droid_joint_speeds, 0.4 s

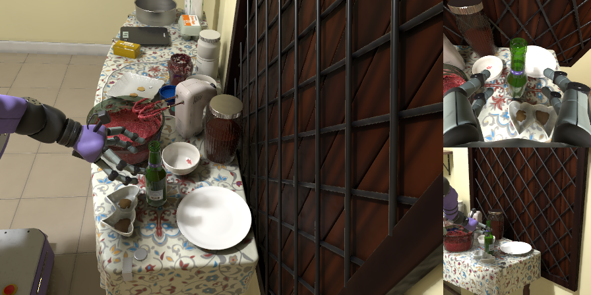R joints -101 -56 -109 144 20 -44 19, 542 -94 160, 83 3 -56, 6 -100 4, 90, tips 18 -53 146, 18 53 146, -18 53 146, -18 -53 146. Torso joints 511. Camera 609 -669 769, 17 70 -69, 99 -13 11

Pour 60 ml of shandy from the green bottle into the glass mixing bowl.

[-0.04, -0.21, -0.13, 0.03, -0.14, -0.14, 0.02, 0.29, 0.000, 0.000, 0.000, 0.000, 0.000, 0.000, 0.000, 0.000, 0.000, 0.000, 0.000, 0.000, 0.000]
